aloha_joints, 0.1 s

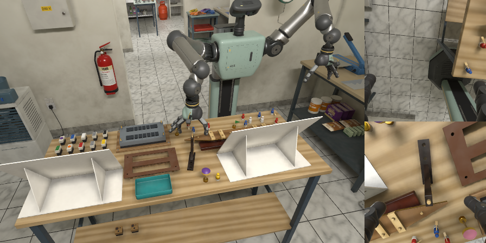R joints 130 38 -145 73 -73 37 -134, 601 -432 173, 0 0 -100, -36 -93 0, 105, tips 0 -63 146, 23 103 129, 0 60 147, -23 102 129. L joints -6 142 17 121 -61 45 -125, 418 342 266, 0 0 -100, 0 -100 0, 126, tips 0 76 145, 23 -102 129, 0 -74 147, -23 -102 129. Torso joints 680. Base. Camera 1442 -633 850, -80 15 -58, 20 98 -3
[-0.112, 2.472, 0.301, 2.115, -1.070, 0.784, -2.187, 1.00, 0.000, 0.076, 0.145, 0.023, -0.102, 0.129, 0.000, -0.074, 0.147, -0.023, -0.102, 0.129, 2.268, 0.672, -2.526, 1.274, -1.276, 0.641, -2.335, 0.83, 0.000, -0.063, 0.146, 0.023, 0.103, 0.129, 0.000, 0.060, 0.147, -0.023, 0.102, 0.129, 0.680, 0.000, 0.000, 0.000]

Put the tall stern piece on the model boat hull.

[-0.112, 2.472, 0.302, 2.115, -1.070, 0.784, -2.187, 1.00, 0.000, 0.076, 0.145, 0.023, -0.103, 0.129, 0.000, -0.074, 0.147, -0.023, -0.103, 0.129, 2.265, 0.678, -2.528, 1.281, -1.270, 0.635, -2.341, 0.71, 0.000, -0.057, 0.146, 0.023, 0.103, 0.129, 0.000, 0.049, 0.147, -0.023, 0.103, 0.129, 0.680, 0.000, 0.000, 0.000]
